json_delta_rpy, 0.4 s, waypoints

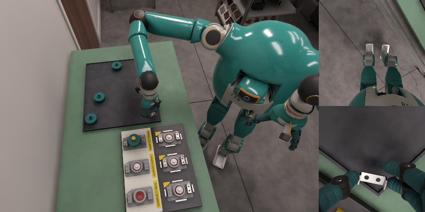R 354 -370 53, -1 -1 -100, -99 14 1, 30, tips 0 -24 146, 12 21 146, -12 26 147. L 363 85 307, 0 0 -100, 0 -100 0, 126, tips 0 75 145, 12 -74 147, -12 -74 147. Base. Camera 779 -90 916, -47 -26 -85, -49 87 1

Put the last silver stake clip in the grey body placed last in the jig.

{"right": {"position": {"x": 0.0, "y": 0.5, "z": 9.1}, "grip": 0.22, "thumb": {"thumb_x": 0.0, "thumb_y": 2.1, "thumb_z": -0.2}, "index": {"index_x": 0.0, "index_y": -0.1, "index_z": 0.1}, "middle": {"middle_x": 0.0, "middle_y": -1.4, "middle_z": -0.7}}, "left": {"position": {"x": -0.4, "y": -0.2, "z": 0.1}}}
